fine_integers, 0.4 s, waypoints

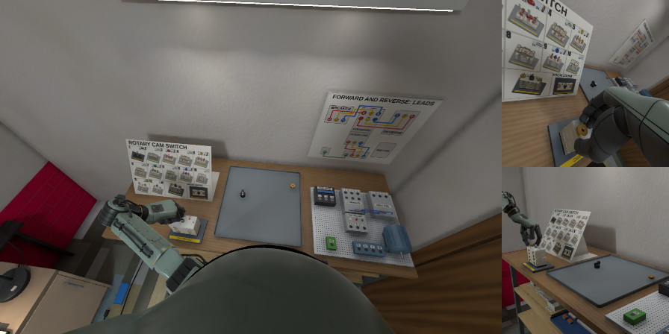R 392 430 109, 0 0 -100, 70 -72 0, 32, tips 19 31 148, 30 85 150, 8 81 150, -13 48 79. Base. Camera 104 16 952, 60 13 -79, 21 -98 0
39204,42952,10915,-29100,-11785,8,3249,1926,3146,14821,3033,8461,15039,827,8149,14968,-1337,4844,7921,0,0,0

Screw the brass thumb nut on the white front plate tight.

39126,42796,11022,-27606,-14983,52,2984,1890,3074,14801,3033,7961,14939,827,8049,14968,-1336,4854,7848,10,-4,4
